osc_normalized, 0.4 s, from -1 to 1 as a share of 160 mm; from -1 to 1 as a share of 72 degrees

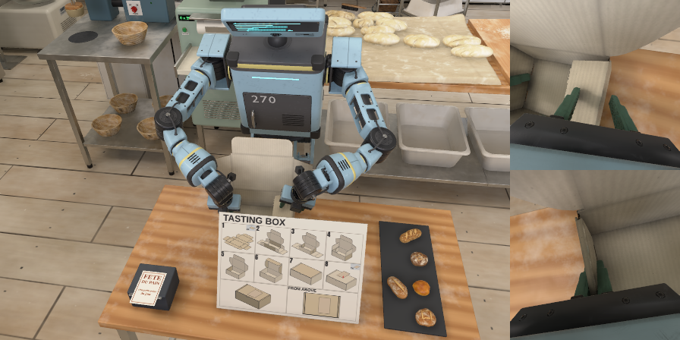R 466 -132 27, -40 -1 -91, -3 100 0, 9. L 466 95 83, -40 -27 -88, -3 96 -28, 55. Base. Camera 1544 196 1164, -75 -15 -64, -17 98 -4

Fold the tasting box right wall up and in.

[0.000, 0.000, 0.000, 0.000, 0.000, 0.000, 0.88, -0.048, -0.047, -0.159, 0.164, 0.048, -0.017, 0.42, 0.000, 0.000, 0.000]
